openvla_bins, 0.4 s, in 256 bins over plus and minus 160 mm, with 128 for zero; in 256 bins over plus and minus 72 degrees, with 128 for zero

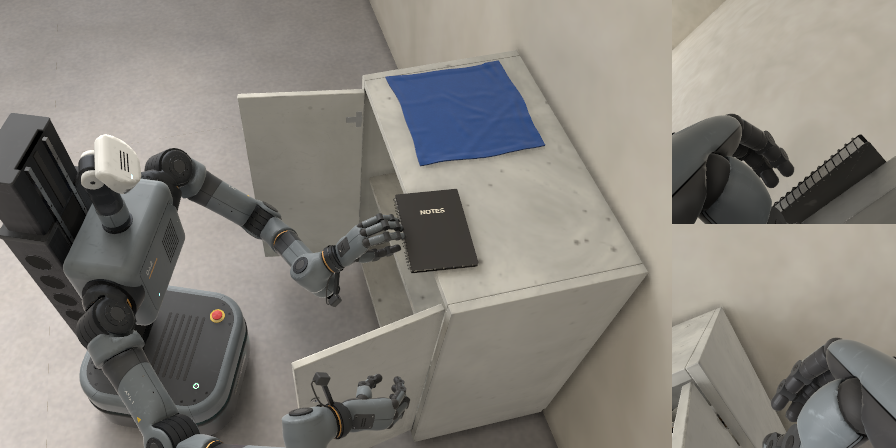R 100 315 1283, 29 -32 90, 94 26 -21, 21, tips 17 28 123, 25 66 125, 6 66 124, -14 66 121. L 136 38 1454, 97 -14 18, -7 58 81, 44, tips 17 -16 124, 26 -77 125, 6 -77 124, -15 -77 121. Camera 2112, 0 -58 -82

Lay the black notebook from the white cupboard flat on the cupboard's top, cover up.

128 128 128 128 128 128 54 128 128 128 128 128 128 128 128 128 128 128 128 110 135 132 125 113 148 118 128 128 128 128 128 128 128 128 128 128 128 128
